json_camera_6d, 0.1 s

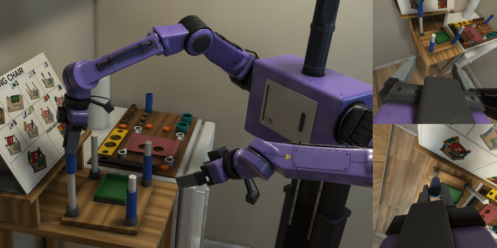R -323 63 1250, -23 90 36, -43 -43 80, 30. L 23 123 1108, -65 23 72, 66 -28 69, 94. Base. Camera 1735, 7 -90 -44
{"right": {"position": [-0.323, 0.063, 1.250], "rotation": [-0.875, -0.030, -0.483, -0.425, -0.431, 0.796], "gripper": 0.030}, "left": {"position": [0.023, 0.123, 1.108], "rotation": [-0.366, -0.930, -0.031, 0.665, -0.285, 0.690], "gripper": 0.094}, "base": [0.000, 0.000, 0.000]}

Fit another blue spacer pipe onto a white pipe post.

{"right": {"position": [-0.326, 0.078, 1.257], "rotation": [-0.875, -0.030, -0.484, -0.425, -0.431, 0.796], "gripper": 0.001}, "left": {"position": [0.023, 0.123, 1.108], "rotation": [-0.366, -0.930, -0.031, 0.665, -0.285, 0.691], "gripper": 0.094}, "base": [0.000, 0.000, 0.000]}
